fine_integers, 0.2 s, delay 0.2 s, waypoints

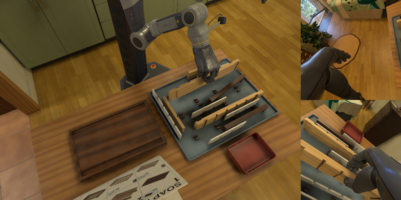R 499 -262 138, 0 0 -100, 86 -51 0, 11, tips 15 34 124, 24 59 125, 6 59 126, -10 42 56, -22 41 51. L 493 114 266, 0 0 -100, -100 0 0, 96, tips 15 12 123, 21 -106 124, 4 -106 125, -13 -107 122, -28 -104 102. Base. Camera 603 -761 759, -32 40 -86, 83 55 -5
49850,-26181,13754,-27287,-15549,-3,1069,1492,3360,12443,2424,5911,12536,601,5947,12562,-970,4174,5632,-2179,4086,5126,49323,11373,26576,22206,-22207,-33,9600,1504,1199,12309,2111,-10567,12423,401,-10620,12530,-1255,-10690,12154,-2815,-10437,10222,0,0,0

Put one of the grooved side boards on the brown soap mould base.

47339,-35136,14896,-27290,-15513,34,0,1707,5406,11710,2177,4954,12246,597,4950,12064,-976,4188,5619,-2175,4177,5051,49291,11348,26588,22212,-22213,-20,9600,1501,1198,12309,2112,-10567,12423,401,-10620,12530,-1257,-10690,12154,-2817,-10436,10223,-25,3,0
